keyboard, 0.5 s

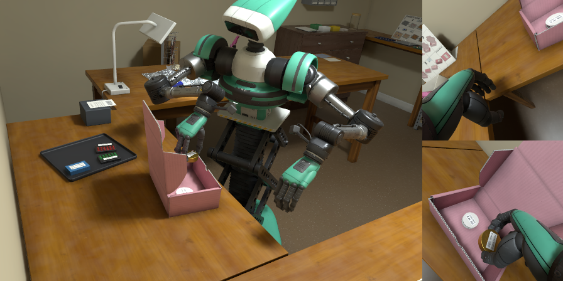R -21 593 1047, 1 100 1, -69 1 -73, 46, tips 15 15 124, 24 76 126, 7 77 125, -11 42 56, -22 42 51. L 268 608 846, 1 100 0, 79 -1 62, 47, tips 15 -16 125, 21 -78 126, 4 -78 125, -13 -78 122, -27 -80 109. Base. Camera 1525, 4 46 89, 100 -8 0

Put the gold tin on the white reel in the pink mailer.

R> a6 f37 s72 e13 x15
